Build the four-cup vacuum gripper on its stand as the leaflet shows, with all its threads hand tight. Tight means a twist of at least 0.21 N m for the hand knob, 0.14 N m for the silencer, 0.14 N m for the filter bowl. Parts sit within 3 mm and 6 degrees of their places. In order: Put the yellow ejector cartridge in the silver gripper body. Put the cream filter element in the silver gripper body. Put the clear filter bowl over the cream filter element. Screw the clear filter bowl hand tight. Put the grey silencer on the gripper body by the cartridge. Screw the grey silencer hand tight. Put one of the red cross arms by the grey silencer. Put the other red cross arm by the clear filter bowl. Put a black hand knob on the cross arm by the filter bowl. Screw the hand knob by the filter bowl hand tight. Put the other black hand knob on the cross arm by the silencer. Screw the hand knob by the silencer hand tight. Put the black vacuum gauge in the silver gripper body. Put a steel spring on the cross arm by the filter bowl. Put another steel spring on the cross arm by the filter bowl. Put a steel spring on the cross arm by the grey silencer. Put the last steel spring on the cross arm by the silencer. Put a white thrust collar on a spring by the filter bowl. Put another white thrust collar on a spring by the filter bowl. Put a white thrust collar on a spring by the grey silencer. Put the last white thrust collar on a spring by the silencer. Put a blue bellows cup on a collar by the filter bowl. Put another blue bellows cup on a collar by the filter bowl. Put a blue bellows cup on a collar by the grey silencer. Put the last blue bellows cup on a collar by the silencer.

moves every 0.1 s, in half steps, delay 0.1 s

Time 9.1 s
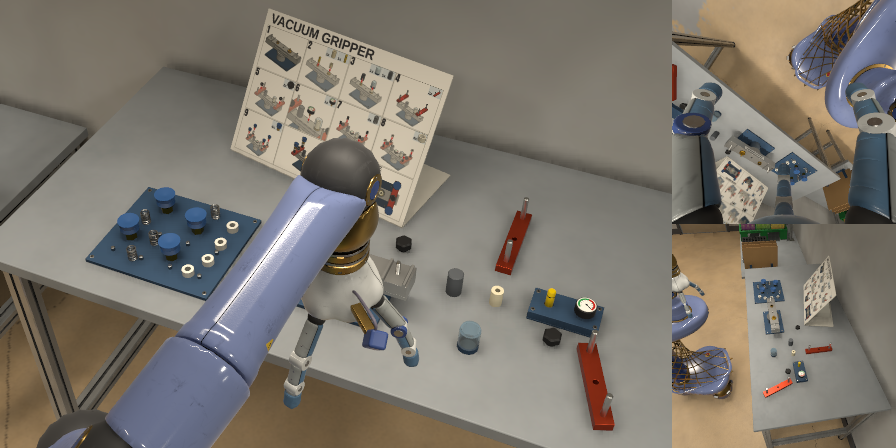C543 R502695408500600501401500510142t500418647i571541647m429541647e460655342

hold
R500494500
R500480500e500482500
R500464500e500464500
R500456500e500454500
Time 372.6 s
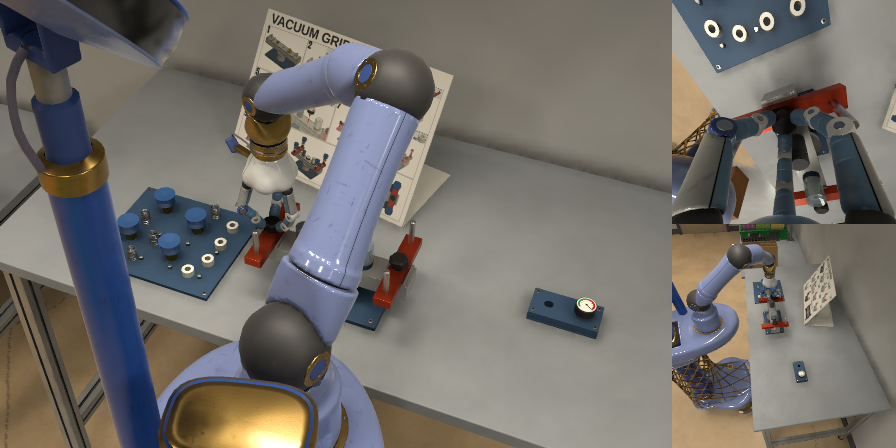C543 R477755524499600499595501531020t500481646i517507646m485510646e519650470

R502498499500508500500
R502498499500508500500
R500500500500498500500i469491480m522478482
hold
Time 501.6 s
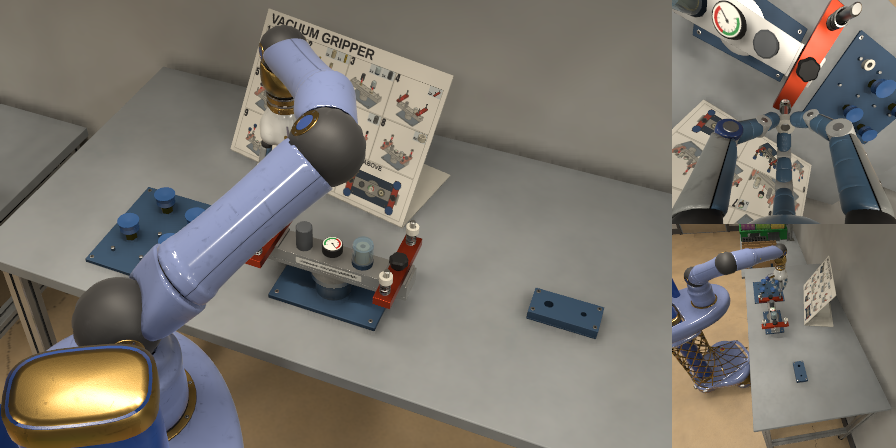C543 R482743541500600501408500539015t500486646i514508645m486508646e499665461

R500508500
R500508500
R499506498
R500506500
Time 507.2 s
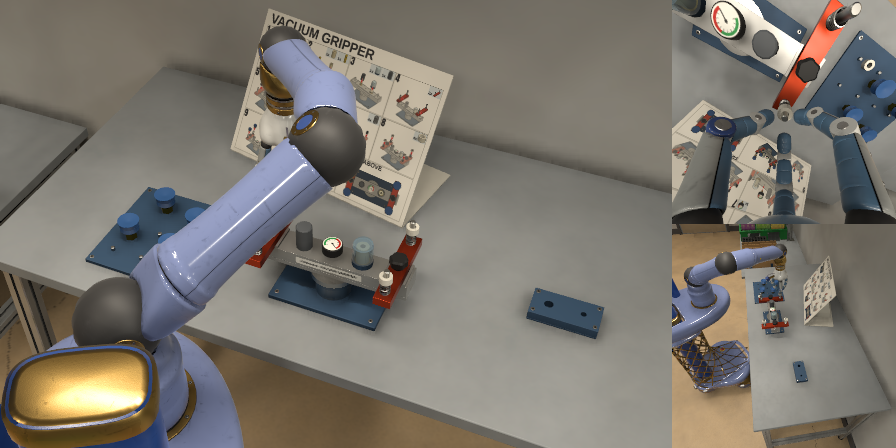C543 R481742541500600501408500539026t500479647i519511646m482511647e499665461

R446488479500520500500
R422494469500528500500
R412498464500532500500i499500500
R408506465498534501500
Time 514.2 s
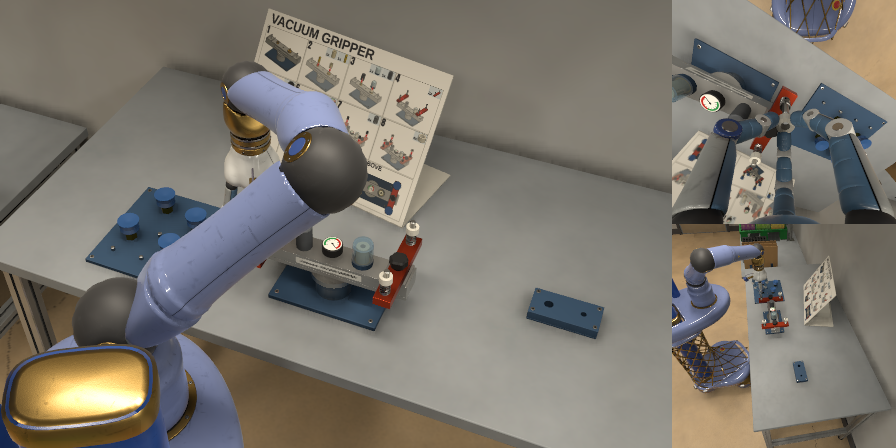C543 R470741512500600500408500539015t500485646i515508646m486508646e498656438

R500502500
hold
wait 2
R498502501
R498504501
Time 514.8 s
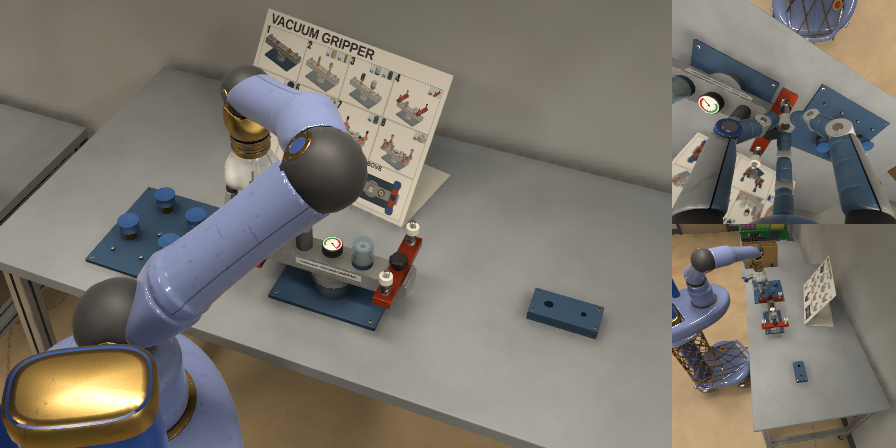C543 R470742512501600500408501539015t500485646i515508646m486508646e498656439

R498506501
R498506499
R499506498
R500506500
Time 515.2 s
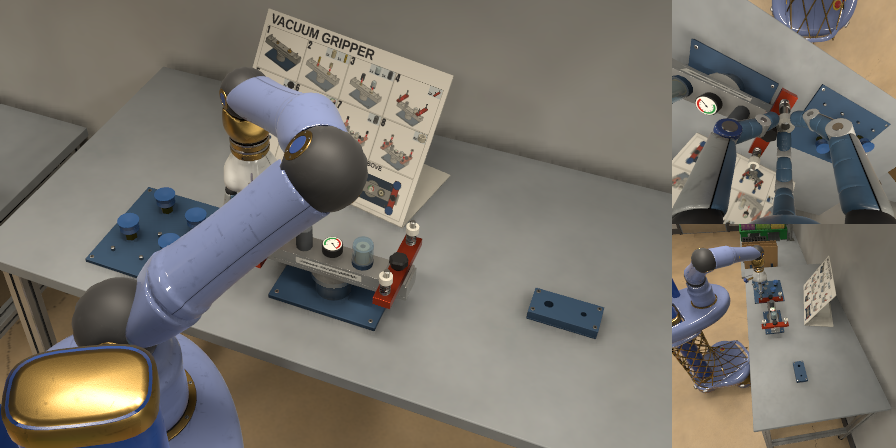C543 R470743512501600500408501539015t500485646i515508646m486508646e498656439

R500508500
R500508500
R500506500
R500506500
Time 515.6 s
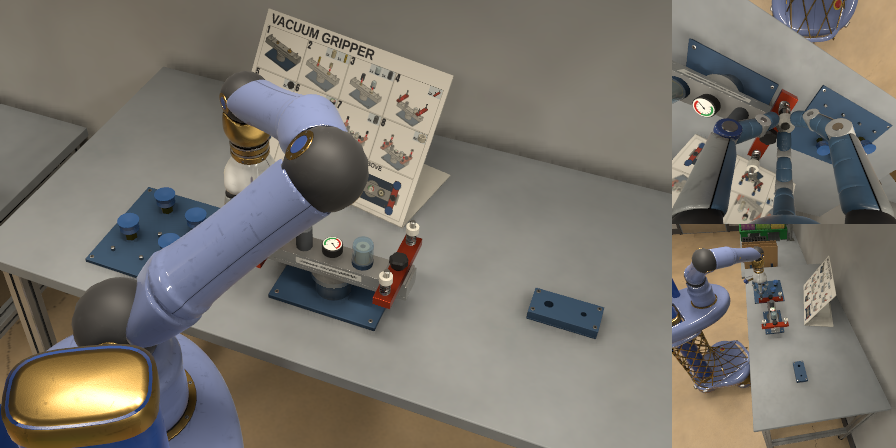C543 R470745512501600500408501539015t500485646i515508646m486508646e499656440

R500508500
R500508500
R500508500
R500506500
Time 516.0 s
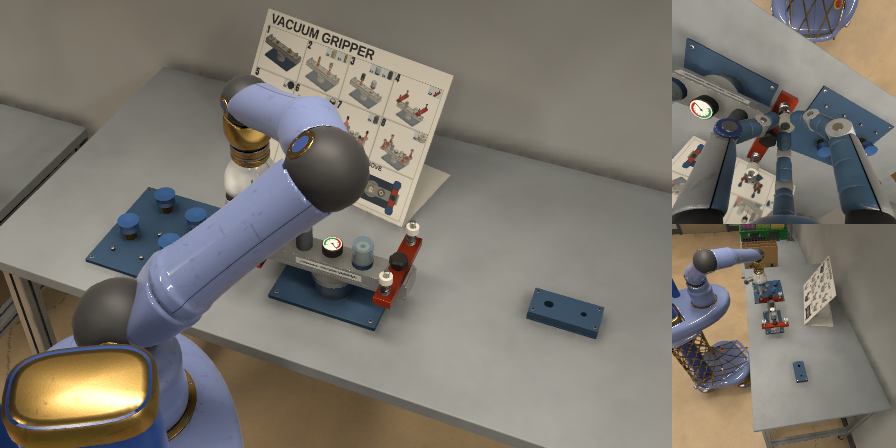C543 R470747512501600500408501539015t500485646i515508646m486508646e499657440

R498506501
R498506501
R500506500
R500504500
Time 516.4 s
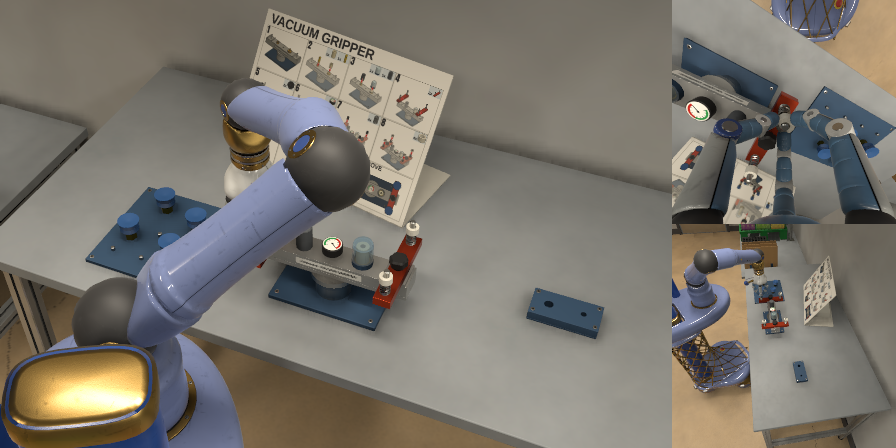C543 R469748512501600500408501539015t500485646i515508646m486508646e499657441

R500504500
R500504500
R500504500
Ri489495494m510495495
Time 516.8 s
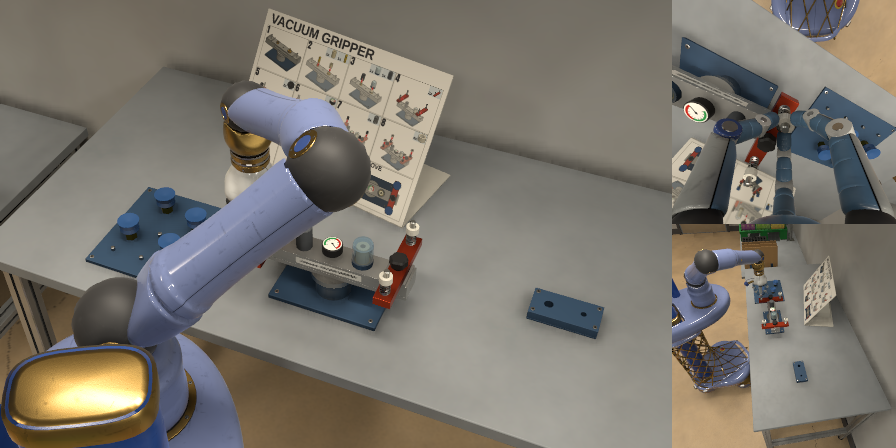C543 R469749512501600500408501539015t500485646i515508646m487508646e500658441

R500502500
R500504500
R500504500
R500504500
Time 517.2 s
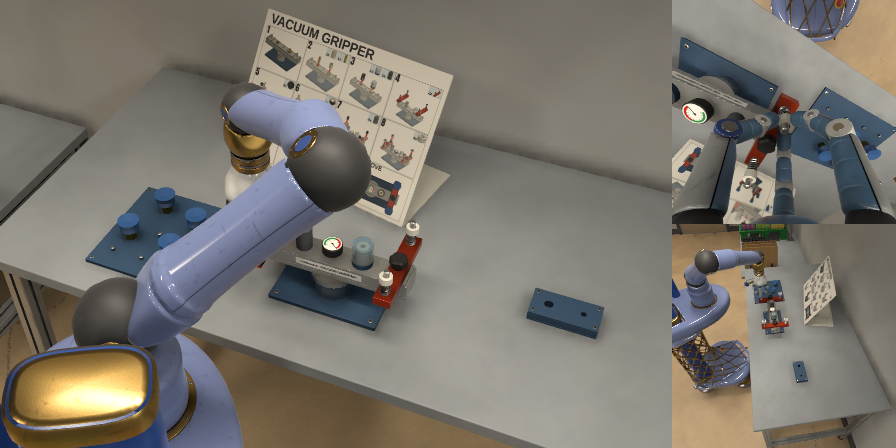C543 R469750512501600500408501539015t500485646i515509646m486508646e500658441

hold
R498504501
hold
R500500500
hold
R500500500
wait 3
Rt500506498i492496497m508497497
Rt500502499i497498499m503499499
Rt500499500i501500500m499500500
Rt500499500i501501500m499501500
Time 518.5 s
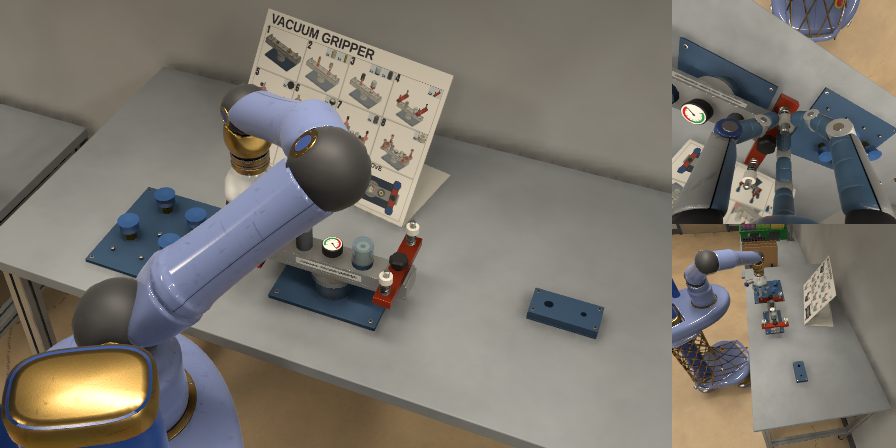C543 R469750512501600500408501539017t500484646i515509646m485508647e500658441

Rt500498500i501501500m499501500
Rt500498500i502501500m498501500
Rt500497500
Rm498501500
Rt500498500m498501500
Rt500498500
Rm499501500
R500494500
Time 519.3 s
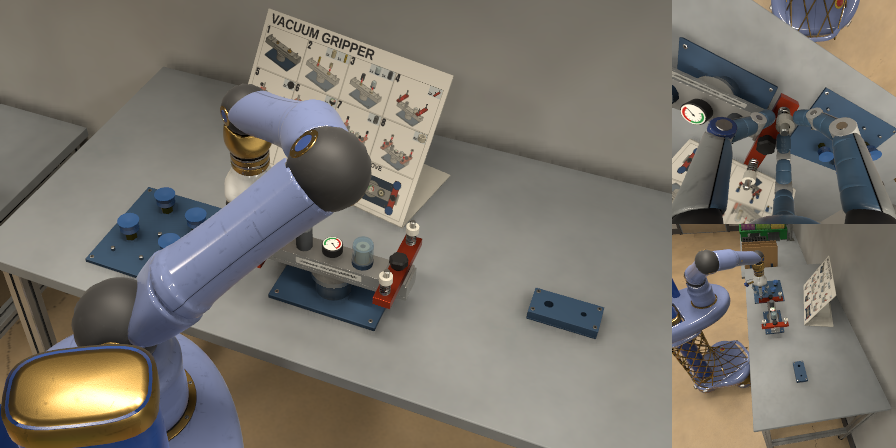C543 R469750512501600500408501539025t500479646i518510646m482510647e500658442

R500490500
R500484500
R500480500i501500501
R500474500
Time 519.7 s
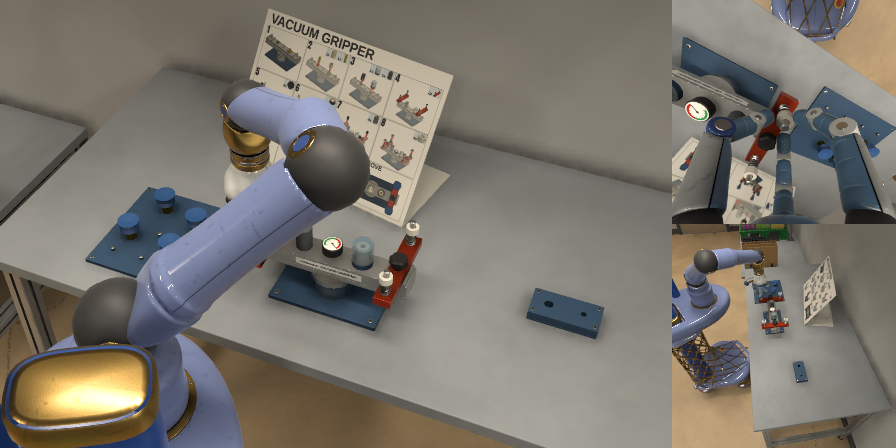C543 R469748512501600500408501539026t500479646i518510646m482510647e499657441

R500472500
R500482500
R500492500
hold
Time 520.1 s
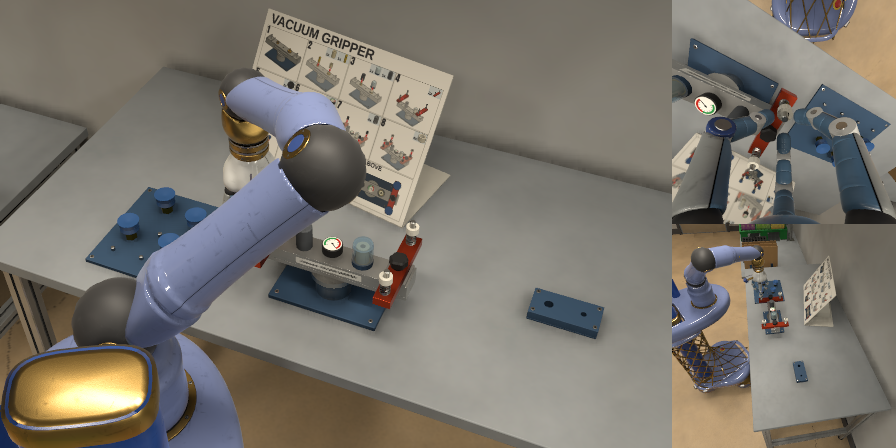C543 R469743512501600500408501539026t500479646i519511647m482510647e498655439

hold
R498492501
R491484505t500498500i502501500m498501500
R469482516
R446488529t500498500m498502500
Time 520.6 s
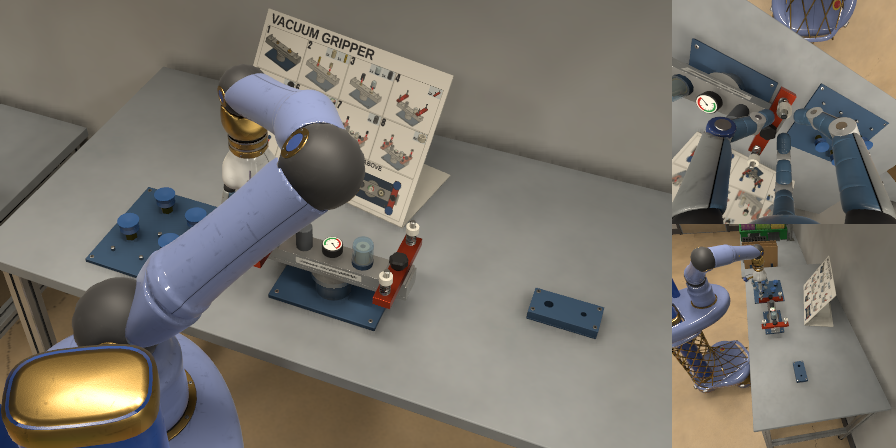C543 R469742513501600500408501539027t500478646i519511647m481510647e497655439

R424498540t500497500i503502500m497502500
R413506543i502501500
R411516544t500495500i504503500m496503500
R413528543t500498500i502501500m498501500e472512581
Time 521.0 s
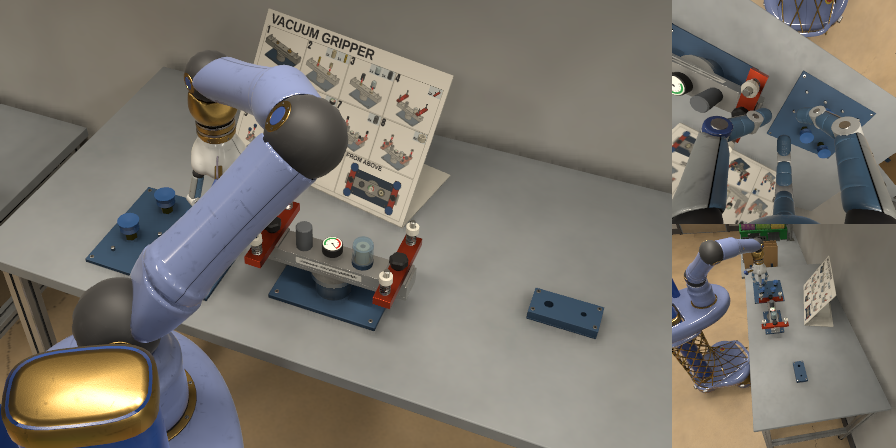C543 R454741520501600500408501539034t500475647i522512647m478512647e492653452

R418540541t500494500i505503500m495503500
R424550538t500498500i502501500m498501500
R431562535t500494500i505503500m495503500
R440570531
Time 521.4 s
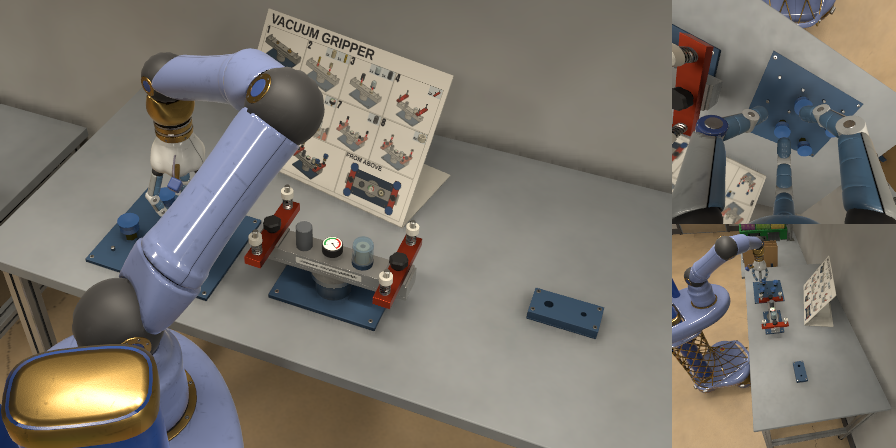C543 R437749529501600499408501539043t500470647i526515647m474515647e485656470

R462574520
R480574510
R495556504
R498534501502500501500
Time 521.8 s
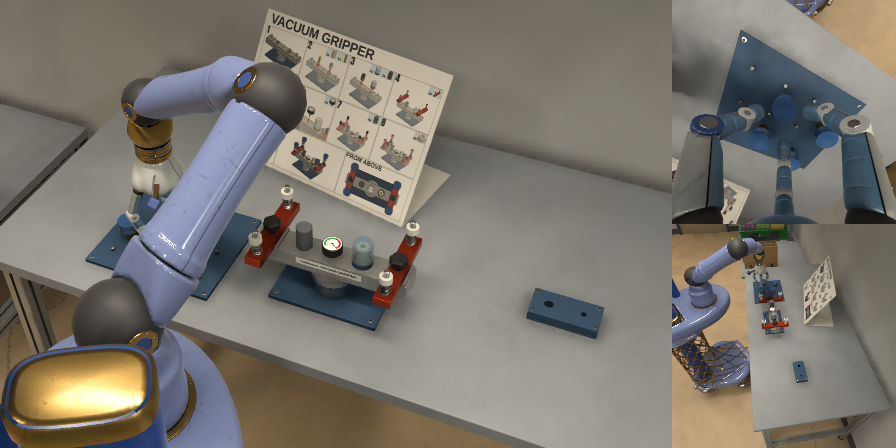C543 R428764533501600499408501539051t500466647i529517647m471517647e480664483

R500516500
hold
hold
hold
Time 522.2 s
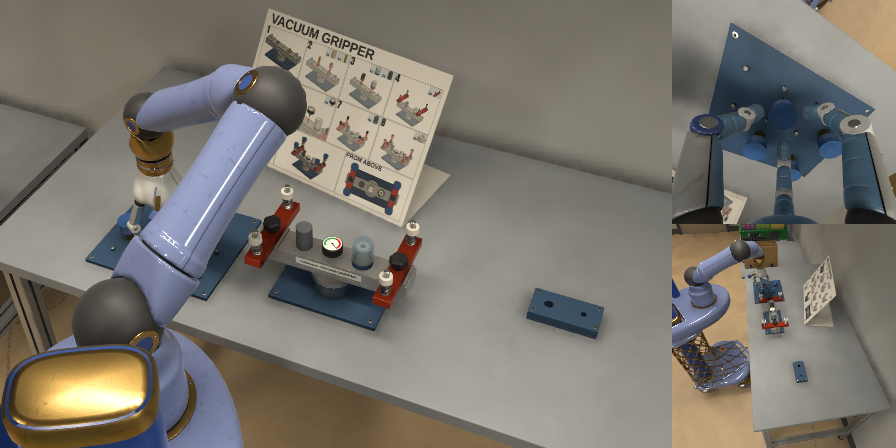C543 R427769534500600500408500539051t500466647i529517647m471517647e480666485

R502500499
R502502499
R502506499
R501508502
R501510502t500501500
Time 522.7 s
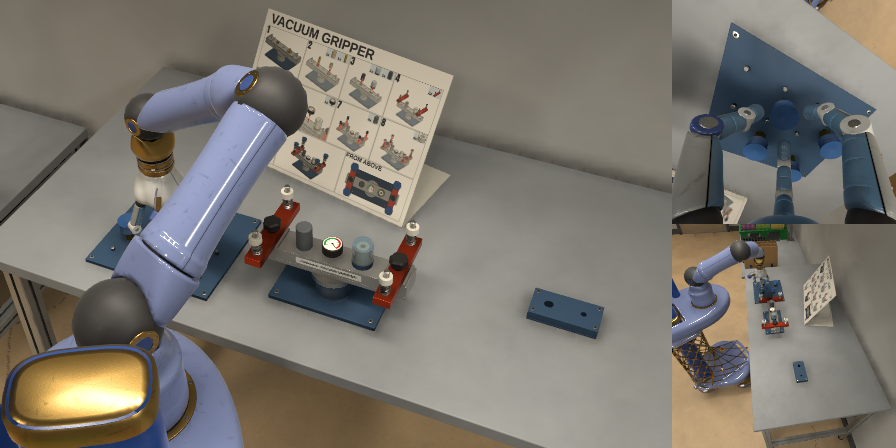C543 R428770534500600500408500539051t500466647i529517647m471517647e481666485

R500512500
R500512500
R500510500
R500510500
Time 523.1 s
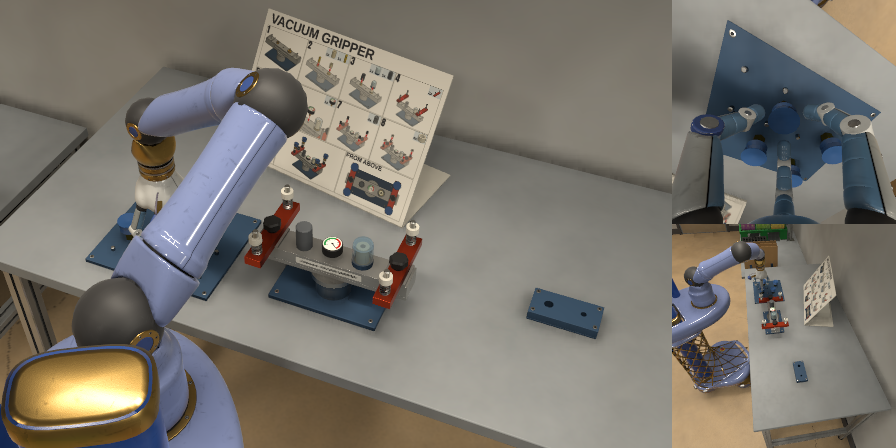C543 R428772534500600500408500539051t500467647i529517647m471517647e480668486

R502512499
R500512500
R499512498
R500510500
